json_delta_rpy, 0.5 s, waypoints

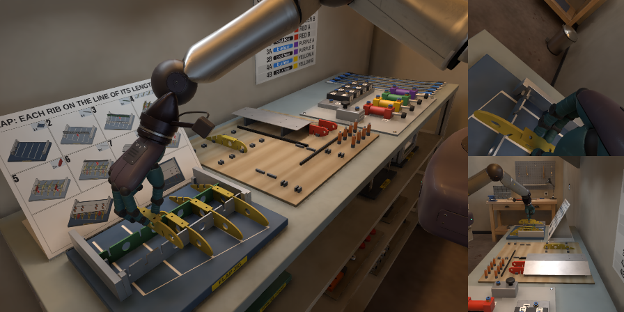R 513 390 110, 9 -8 -99, 2 100 -7, 12, tips 15 31 124, 24 58 126, 6 59 126, -10 42 56, -22 42 51. Base. Camera 76 590 444, 63 -62 -46, -72 -69 -7

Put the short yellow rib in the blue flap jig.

{"arm": {"position": {"x": 0.2, "y": 9.9, "z": -6.1}, "rotation": {"roll": 0.3, "pitch": -0.4, "yaw": 0.0}, "grip": 0.00, "thumb": {"thumb_x": 1.1, "thumb_y": 9.8, "thumb_z": -2.6}, "index": {"index_x": -1.2, "index_y": -5.8, "index_z": -1.9}, "middle": {"middle_x": 0.2, "middle_y": -3.9, "middle_z": -2.3}, "ring": {"ring_x": -0.1, "ring_y": -0.1, "ring_z": 0.1}, "little": {"little_x": 0.5, "little_y": -0.4, "little_z": 0.3}}, "base": {"forward": 0.1, "left": 0.1, "turn_left": 0.0}}
